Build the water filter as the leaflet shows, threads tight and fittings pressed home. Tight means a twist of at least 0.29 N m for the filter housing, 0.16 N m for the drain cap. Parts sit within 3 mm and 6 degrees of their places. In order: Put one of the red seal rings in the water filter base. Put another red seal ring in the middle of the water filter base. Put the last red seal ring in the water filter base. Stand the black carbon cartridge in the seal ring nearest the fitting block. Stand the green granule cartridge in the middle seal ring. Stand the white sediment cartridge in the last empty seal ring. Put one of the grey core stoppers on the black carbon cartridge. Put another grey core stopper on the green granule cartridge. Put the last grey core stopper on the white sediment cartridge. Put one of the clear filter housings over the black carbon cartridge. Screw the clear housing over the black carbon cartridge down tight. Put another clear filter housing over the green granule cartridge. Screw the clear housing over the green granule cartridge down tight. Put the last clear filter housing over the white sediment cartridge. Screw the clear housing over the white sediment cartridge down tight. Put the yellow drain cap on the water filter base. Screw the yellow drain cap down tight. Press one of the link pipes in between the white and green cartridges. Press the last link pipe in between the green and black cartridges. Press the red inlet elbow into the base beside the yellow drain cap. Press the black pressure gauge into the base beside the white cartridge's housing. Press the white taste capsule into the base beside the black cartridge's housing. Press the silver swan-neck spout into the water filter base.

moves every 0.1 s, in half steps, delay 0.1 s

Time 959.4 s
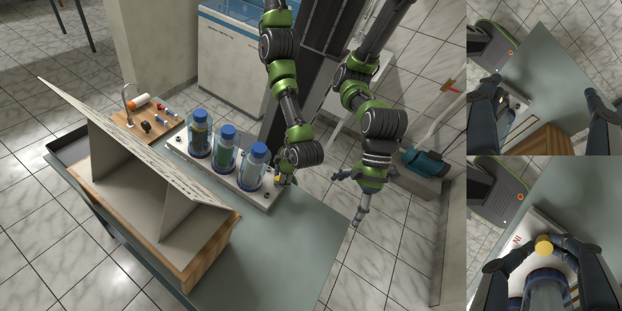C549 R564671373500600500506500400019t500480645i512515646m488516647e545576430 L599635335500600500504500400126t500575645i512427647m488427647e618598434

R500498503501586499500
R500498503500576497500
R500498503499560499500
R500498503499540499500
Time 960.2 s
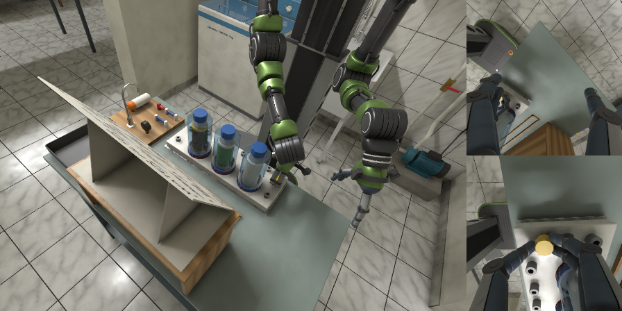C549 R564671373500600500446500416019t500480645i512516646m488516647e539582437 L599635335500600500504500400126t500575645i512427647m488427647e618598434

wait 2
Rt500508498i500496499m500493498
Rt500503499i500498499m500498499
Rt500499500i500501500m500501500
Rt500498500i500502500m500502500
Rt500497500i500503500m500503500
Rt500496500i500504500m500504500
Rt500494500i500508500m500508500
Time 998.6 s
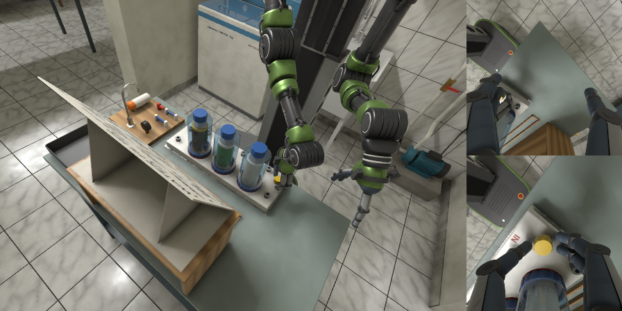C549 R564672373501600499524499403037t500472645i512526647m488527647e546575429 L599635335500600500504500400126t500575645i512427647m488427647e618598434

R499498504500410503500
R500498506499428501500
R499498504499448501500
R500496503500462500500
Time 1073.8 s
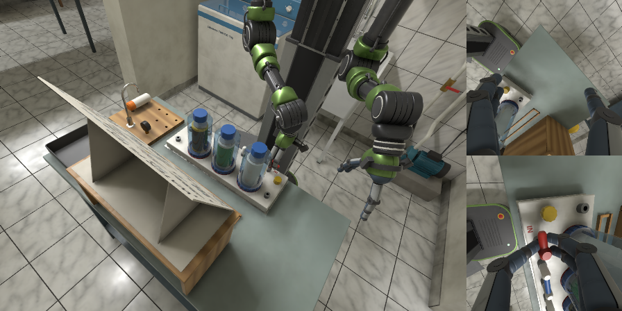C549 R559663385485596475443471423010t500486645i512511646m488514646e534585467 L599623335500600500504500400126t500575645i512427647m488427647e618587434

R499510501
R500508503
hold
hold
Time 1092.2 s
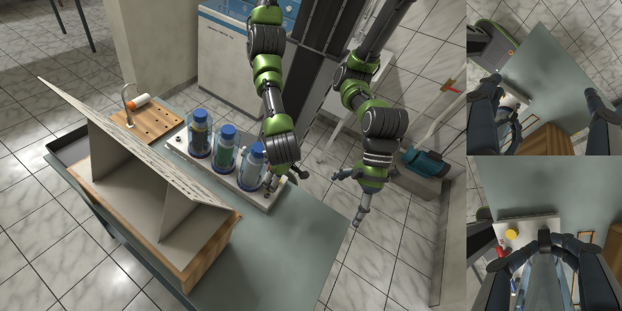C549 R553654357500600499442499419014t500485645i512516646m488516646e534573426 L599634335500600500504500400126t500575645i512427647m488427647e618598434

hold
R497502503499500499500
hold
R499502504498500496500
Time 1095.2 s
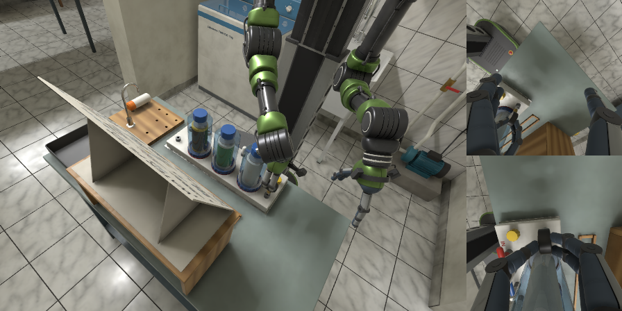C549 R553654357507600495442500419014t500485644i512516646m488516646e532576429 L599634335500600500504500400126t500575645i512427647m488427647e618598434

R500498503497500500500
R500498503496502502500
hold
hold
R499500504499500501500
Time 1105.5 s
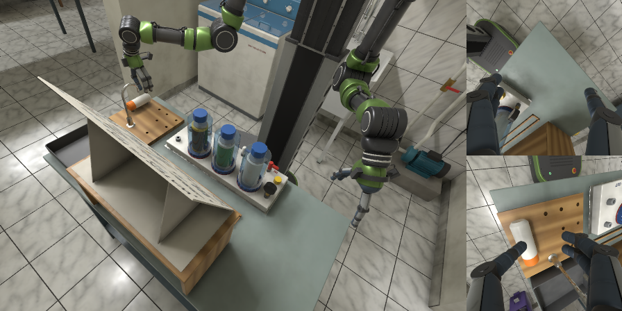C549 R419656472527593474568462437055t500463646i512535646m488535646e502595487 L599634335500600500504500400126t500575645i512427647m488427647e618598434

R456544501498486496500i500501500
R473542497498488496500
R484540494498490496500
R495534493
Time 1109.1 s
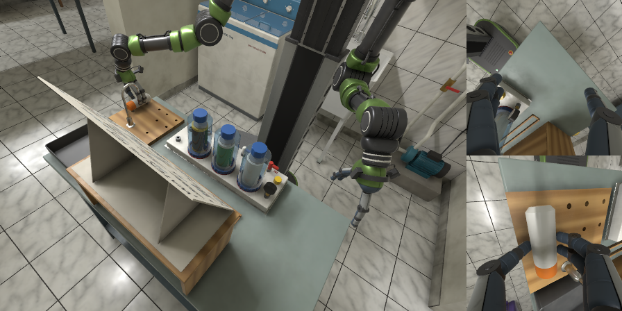C549 R412672470533591476573459446037t500472645i512526647m488526647e489590485 L599634335500600500504500400126t500575645i512427647m488427647e618598434

Rt500513496i500492497m500490497
Rt500513497i500491498
hold
Rt500512497m500490498
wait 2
R503496500
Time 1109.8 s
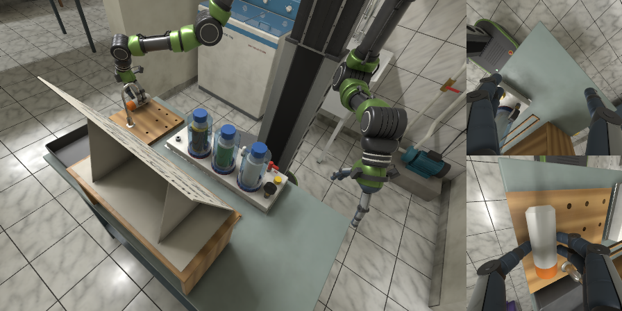C549 R412672470533591476573459446034t500474645i512525646m488525647e489590485 L599634335500600500504500400126t500575645i512427647m488427647e618598434

R503492500
R503486500
R503482500
R503478500
R501476501
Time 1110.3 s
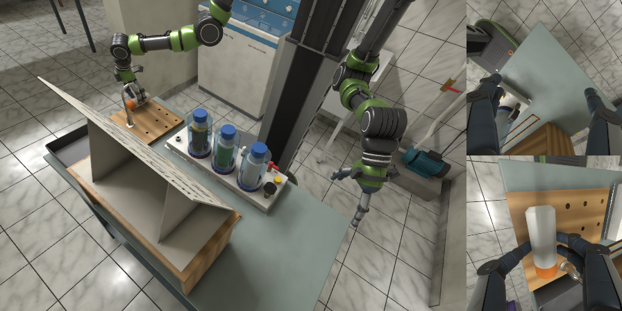C549 R412671470533591476573459446034t500474645i512525646m488525647e490590485 L599634335500600500504500400126t500575645i512427647m488427647e618598434

R501472501
R501472501
R501472501
R503476500
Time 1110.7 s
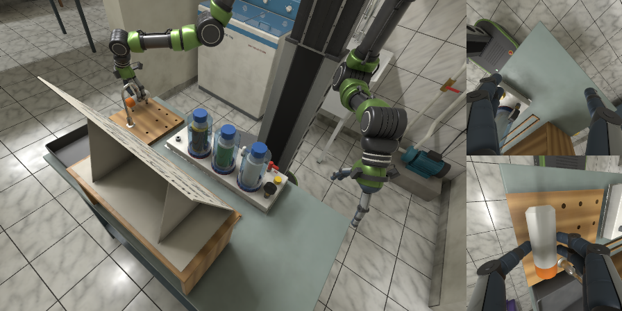C549 R412667470533591476573459446034t500474645i512525646m488525647e490591485 L599634335500600500504500400126t500575645i512427647m488427647e618598434

R503480500
R503486500
R501490501
hold
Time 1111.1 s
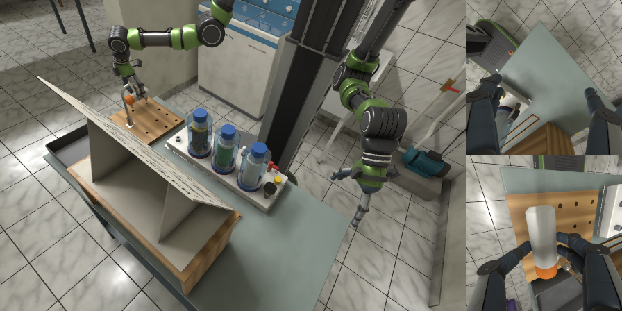C549 R412664470533591476573459446034t500474645i512525646m488525647e491591485 L599634335500600500504500400126t500575645i512427647m488427647e618598434

hold
hold
R509494502499500501500
R519490503
R537484501497500503500
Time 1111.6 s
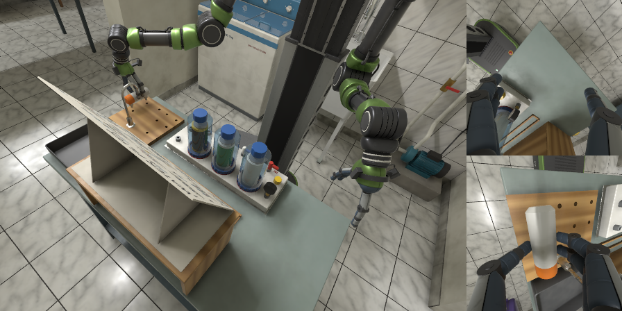C549 R412663470533591476573459446034t500474645i512525646m488525647e491591485 L599634335500600500504500400126t500575645i512427647m488427647e618598434

R552480496
R573482485497498503500
R585484472
R593486457497498503500
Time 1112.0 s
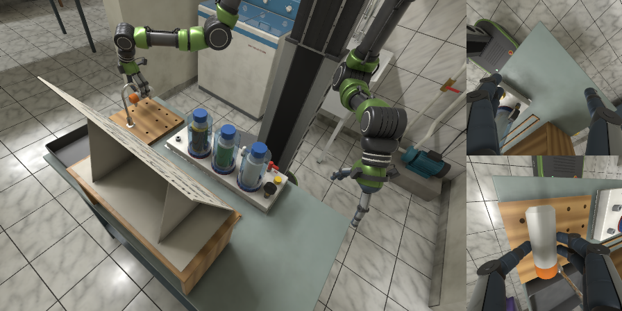C549 R419661470532591475574460446034t500474645i512525646m488525647e499594486 L599634335500600500504500400126t500575645i512427647m488427647e618598434

R596486447
R596484436499500501500
R596484430
R592484424500500500500
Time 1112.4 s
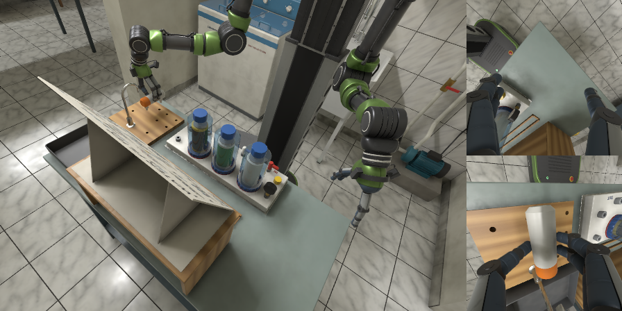C549 R433659462531592475575460447034t500474645i512525646m488525647e513597487 L599634335500600500504500400126t500575645i512427647m488427647e618598434

R591484420
R588486418
R585488418501498499500
R582492421
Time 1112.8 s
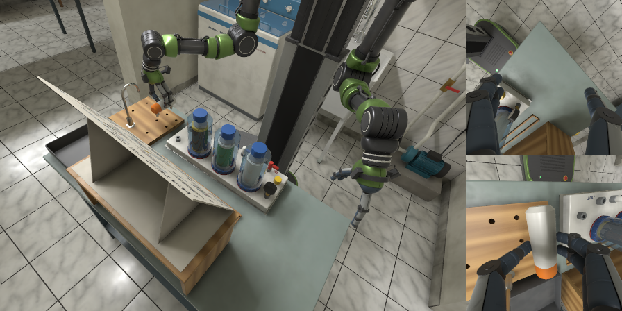C549 R447657450530592475575461447034t500474645i512525646m488525647e523598488 L599634335500600500504500400126t500575645i512427647m488427647e618598434

R577494424
R569496430
R560498436500500497500
R552500445
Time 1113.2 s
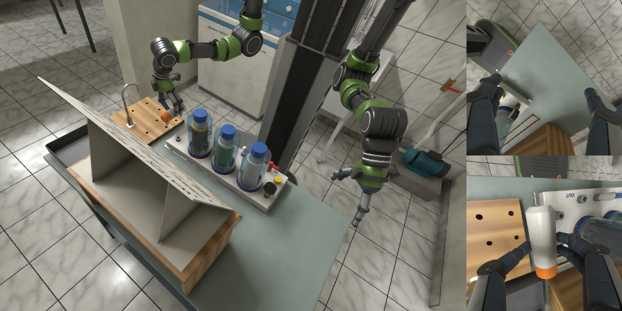C549 R459656437530592476576461447034t500474645i512525646m488525647e527598490 L599634335500600500504500400126t500575645i512427647m488427647e618598434

R544502454
R538504464501500499500
R532506470
R526504477501500499500
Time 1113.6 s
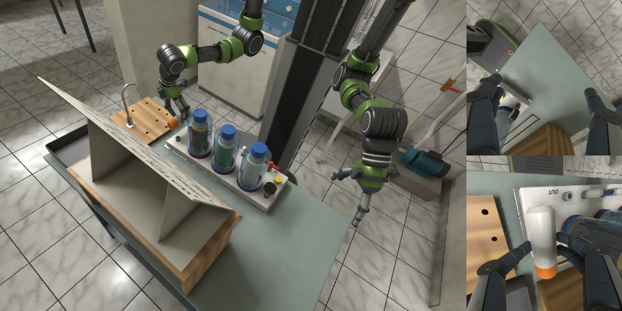C549 R467657429531592477575461447034t500474645i512525646m488525647e528598490 L599634335500600500504500400126t500575645i512427647m488427647e618598434

R518504484
hold
hold
hold
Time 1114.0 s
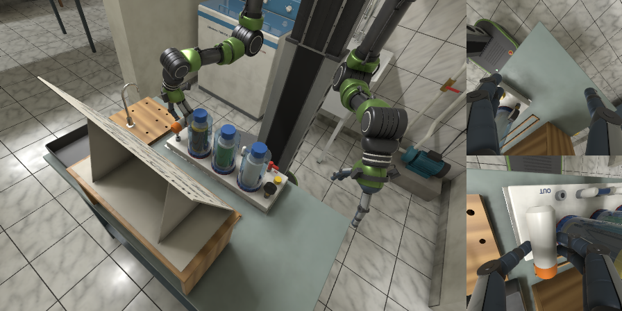C549 R470658426532592478575461447034t500474645i512525646m488525647e527598489 L599634335500600500504500400126t500575645i512427647m488427647e618598434

hold
R503498500
R503500497
R503504497499498499500
R503508497
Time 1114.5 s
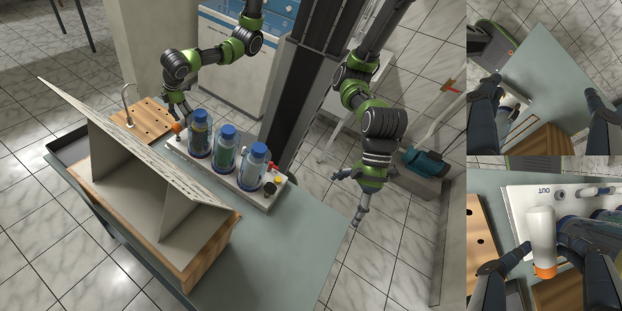C549 R470658425532592477575461447034t500474645i512525646m488525647e527598489 L599634335500600500504500400126t500575645i512427647m488427647e618598434

R504510498
R503510500
R501510501
R501508501
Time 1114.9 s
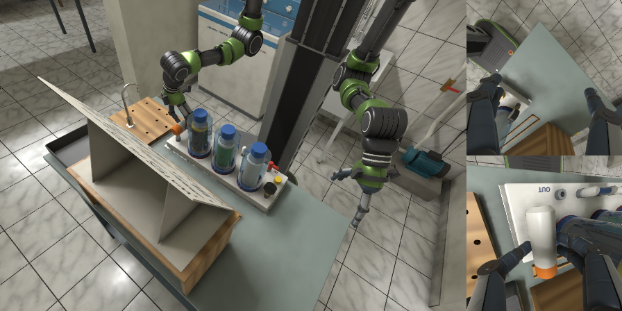C549 R471659425533592477575460447034t500474645i512525646m488525647e527598489 L599634335500600500504500400126t500575645i512427647m488427647e618598434

R501508501
hold
hold
hold
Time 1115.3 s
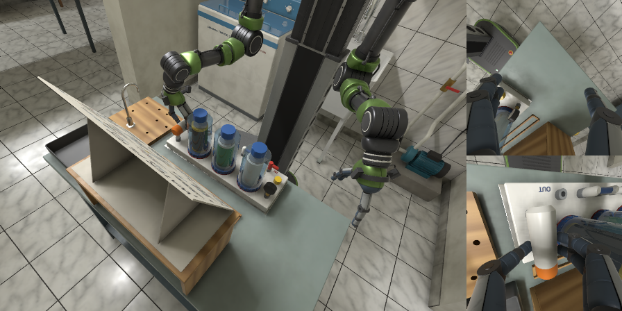C549 R471660425533592477575460448034t500475644i512526646m488525647e527598489 L599634335500600500504500400126t500575645i512427647m488427647e618598434

Ri500490498m500489497
R500504503
R500502503
R501498501
R501496501
R500494503
hold
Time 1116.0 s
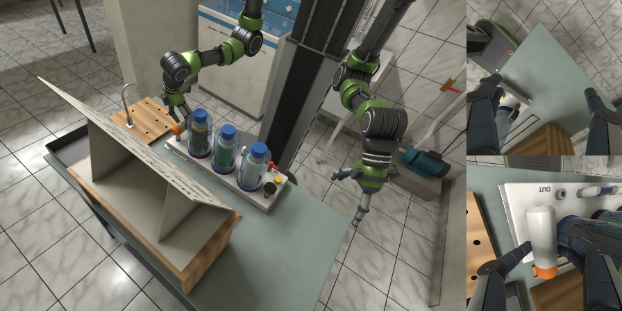C549 R471660425533592477575460447034t500474645i512525646m488525646e527598489 L599634335500600500504500400126t500575645i512427647m488427647e618598434

R500494506
hold
hold
hold
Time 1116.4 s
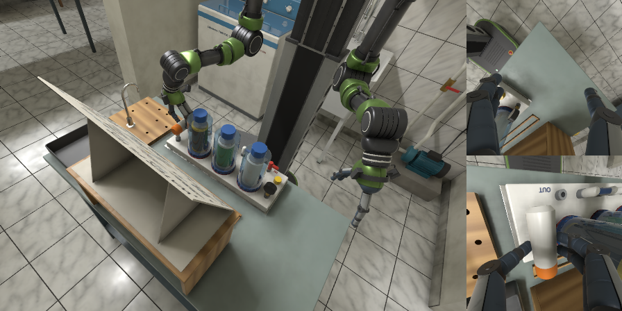C549 R471659425533592477575460447034t500474645i512525646m488525646e527598489 L599634335500600500504500400126t500575645i512427647m488427647e618598434

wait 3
R500498503
hold
hold
R500500503
R500502503
R500504503
R501506501
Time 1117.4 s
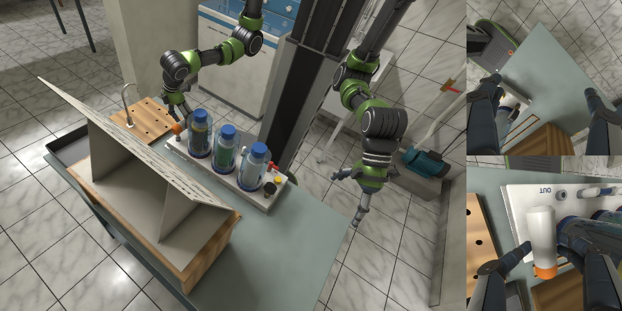C549 R470659426533592477575460447034t500474645i512525646m488525646e527598489 L599634335500600500504500400126t500575645i512427647m488427647e618598434

R501506501
R501506501
R500504503
R500504503
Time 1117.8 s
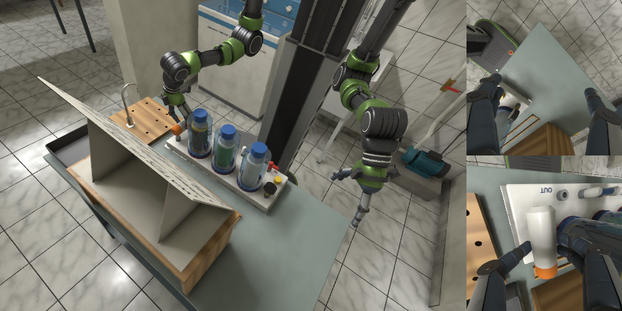C549 R470660426533592477575460447034t500474645i512525646m488525646e527598489 L599634335500600500504500400126t500575645i512427647m488427647e618598434

hold
hold
hold
hold
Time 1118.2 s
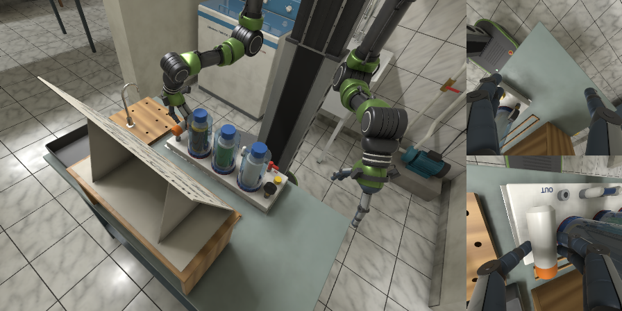C549 R470661426533592477575460447034t500474645i512525646m488525646e527598489 L599634335500600500504500400126t500575645i512427647m488427647e618598434

Rt500517495i500486496m500485495
R500500500t500519494i500484495m500483494
R500502500t500520493i500483495m500482494
R500504500
R501506501
R501508501
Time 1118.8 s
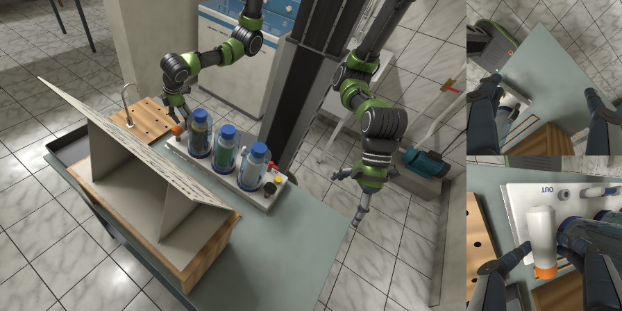C549 R470661426533592477575460447033t500474645i512524646m488524646e527598489 L599634335500600500504500400126t500575645i512427647m488427647e618598434

R501508501
R501510501
R501508501
R501510501
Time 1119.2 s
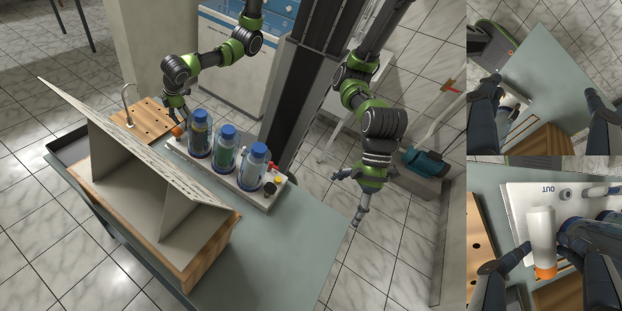C549 R470663426533592477575460447033t500474645i512524646m488524646e527598489 L599634335500600500504500400126t500575645i512427647m488427647e618598434

R500510503
R500512503
R500512503
hold
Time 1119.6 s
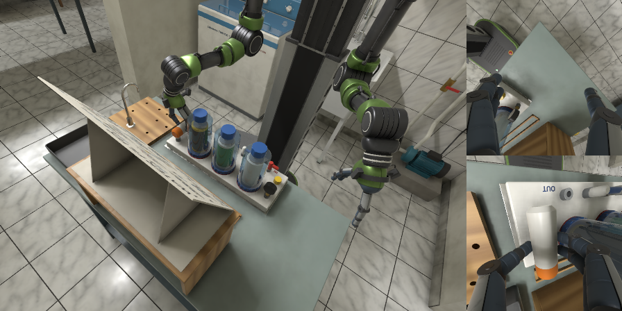C549 R470663426533592477575460447033t500476644i512526646m488525646e527598489 L599634335500600500504500400126t500575645i512427647m488427647e618598434

R501512501t500517495i500481495m500481494
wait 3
R501510501
R501508501
R500506503
R500502503
R500500503
R500498503
R500496503
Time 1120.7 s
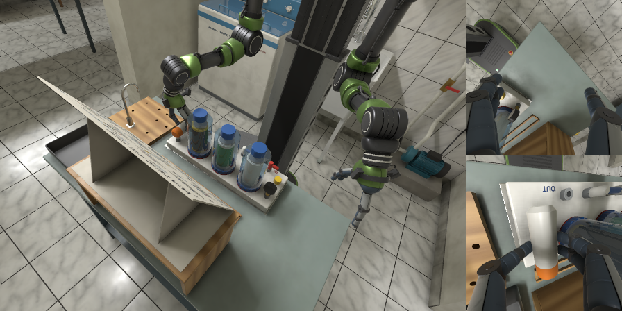C549 R470663426533592477575460447033t500475644i512526646m488526646e527598489 L599634335500600500504500400126t500575645i512427647m488427647e618598434

R500494503
R500494503499500501500
hold
hold
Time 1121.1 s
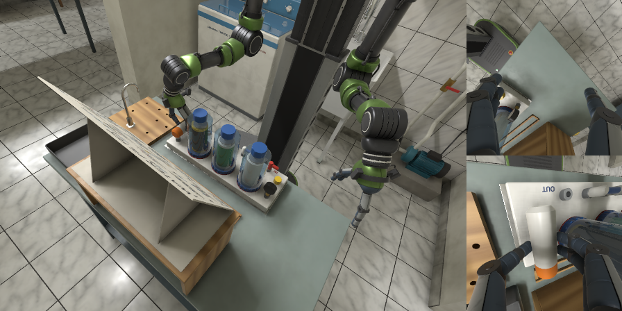C549 R471663426533592477575460447033t500475644i512525647m488525646e527598489 L599634335500600500504500400126t500575645i512427647m488427647e618598434

R499496501
hold
hold
R499494501
R499492501
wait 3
R499496501
R497498503
hold
hold
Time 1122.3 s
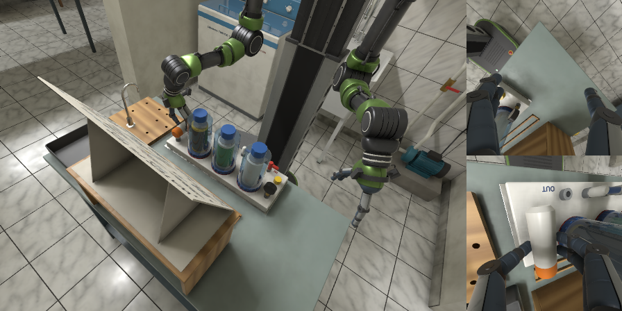C549 R471663426532592477575460447033t500474645i512524647m488524646e527598490 L599634335500600500504500400126t500575645i512427647m488427647e618598434

hold
R499498501t500510498i500491498m500491498
Rt500499500i500499500m500499500
Rt500498500i500501500m500501500
Rt500497500i500502500m500502500
Rt500497500i500503500m500503500
R500500503t500493500i500508499m500507499
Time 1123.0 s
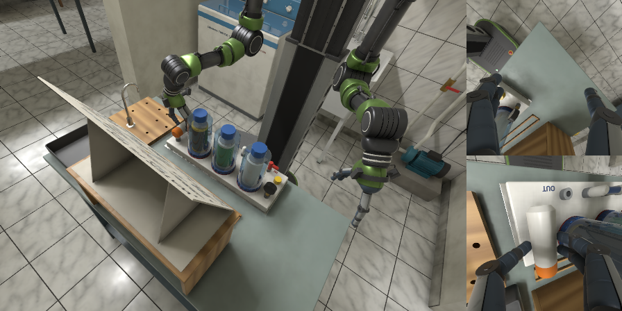C549 R470663426532592477575460447039t500471645i512527647m488527647e527598489 L599634335500600500504500400126t500575645i512427647m488427647e618598434

Rt500495500
Ri500505500m500505500
Rt500498500
hold
hold
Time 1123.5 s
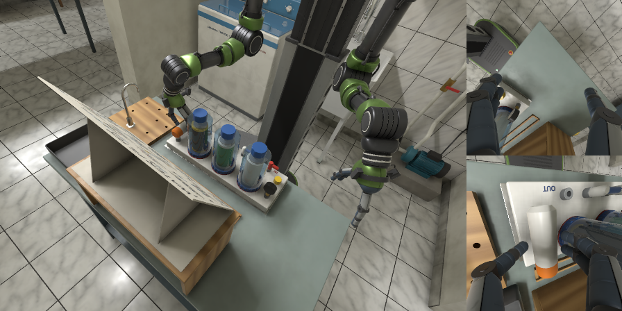C549 R470663426532592477575460448052t500465645i512535647m488534647e527598489 L599634335500600500504500400126t500575645i512427647m488427647e618598434

hold
R501496501 L501498501500496500500
R500494503 L501498501500490500500
R497488503 L500498500500478500500
R495484506 L501500501500468500500
R493478507 L501500501499460501500
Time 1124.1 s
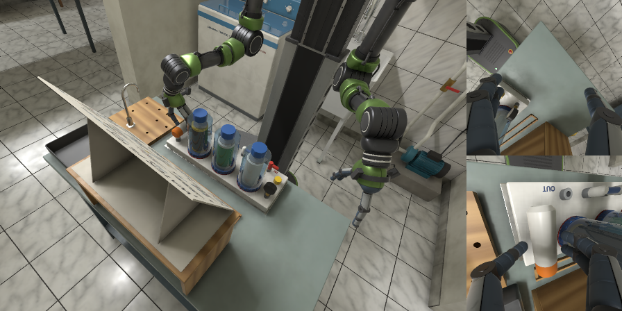C549 R470662426532592477575460448052t500465645i512535647m488534647e527598490 L599634335500600500508500400126t500575645i512427647m488427647e618598434

R492476512 L501500501499456501500
R497474516 L500498503500454500500
R498472520 L501498501500454500500
R503472527 L501498501500454500500
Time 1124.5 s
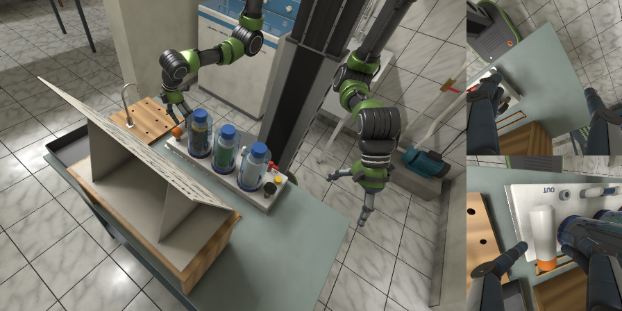C549 R469659427532592477575460448052t500465645i512535647m488534647e527598490 L599634335499600500530500405126t500575645i512427647m488427647e618598432

R506470529 L501498501500454500500
R509472532 L501498501500454500500
R510474531 L501498501500456500500
R508480526 L501498501500464500500
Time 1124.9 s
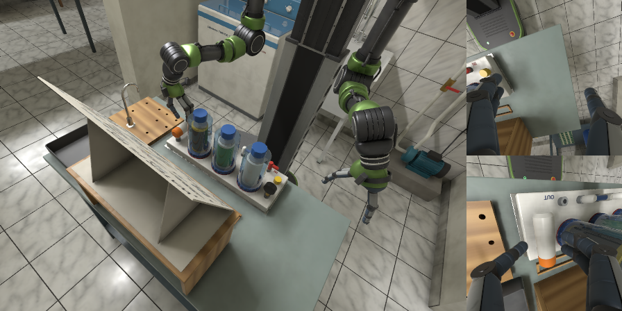C549 R469655431532592477575460448052t500465645i512535647m488534647e530598492 L599634335499600500553500415126t500575645i512427647m488427647e618598429

R507484519 L501498501500474500500
hold
hold
R502498504
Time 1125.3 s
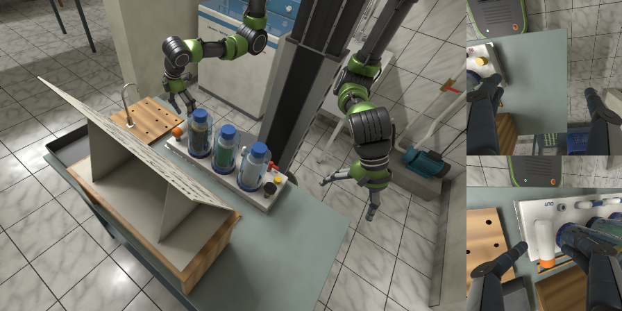C549 R470652434532592477575460448052t500465645i512535647m488534647e532598493 L599634335499600500566500425126t500575645i512427647m488427647e617598427

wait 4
L500498503
hold
hold
hold
L501500501 B500499500
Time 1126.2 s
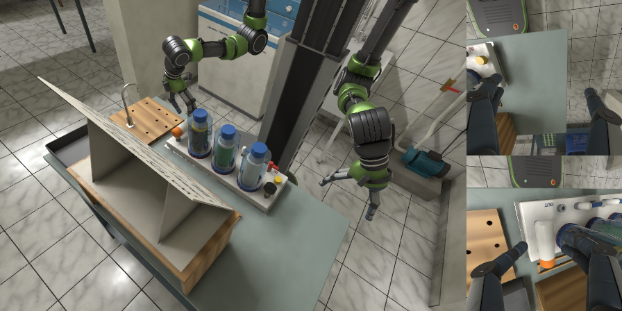C549 R471652435532592477575460448052t500465645i512535647m488534647e532598494 L599634335499600500567500426126t500575645i512427647m488427647e617598427

L506500500
L507500498 B500497499
L508498497 B500496499
L510498495 B499495499
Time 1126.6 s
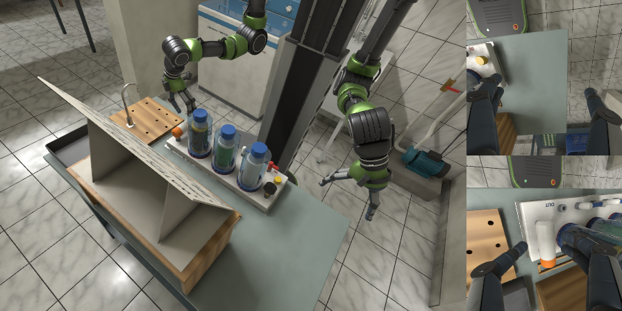C549 R470652435532592477575460447052t500465645i512535647m488534647e532598494 L599634335499600500567501426126t500575645i512427647m488427647e616598427

L511498494 B499495500
L515498492499498499500 B500494499
L516498491 B500494499
L518500489 B499493499
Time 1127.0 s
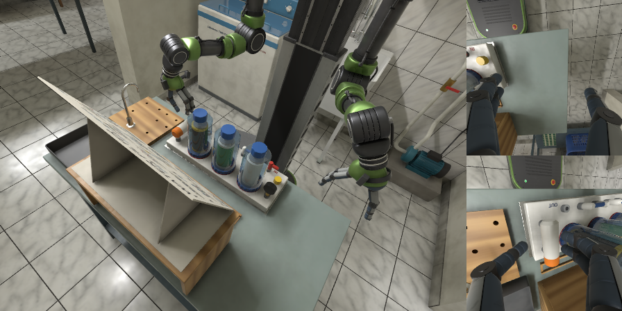C549 R468652437532592477575460447052t500465645i512535647m488534647e530598496 L598634335499600500567500426126t500575645i512427647m488427647e614598428

L520500486 B499492499
L523498486 B500490498
L523498486 B500490498
L525498484 B499489499
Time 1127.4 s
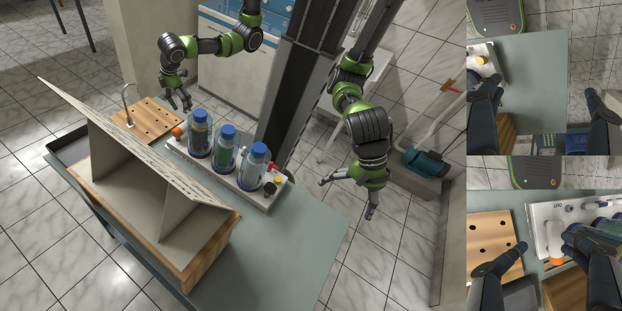C549 R465652440532592477575460447052t500465645i512535647m488534647e528598498 L598634335499600499567500426126t500575645i512427647m488427647e611598429

L527498484500498500500 B499489499
L532498483 B499488498
L533498481 B499488498
L533500478 B499487498
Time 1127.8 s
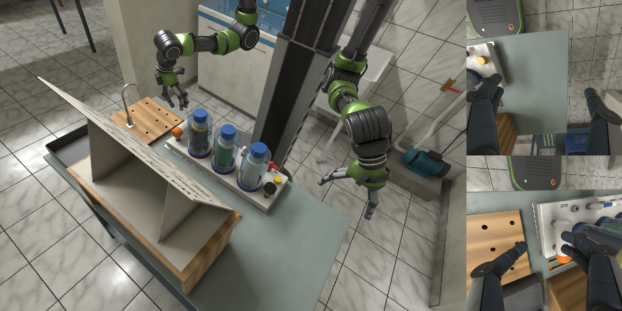C549 R461652444532592476575460447052t500465645i512535647m488534647e524598501 L598634336499600500567500426126t500575645i512427647m488427647e607598430

L533498478 B499486498
L534498477 B499485498
L535498478500498500500 B499485498
L537498476 B499485497
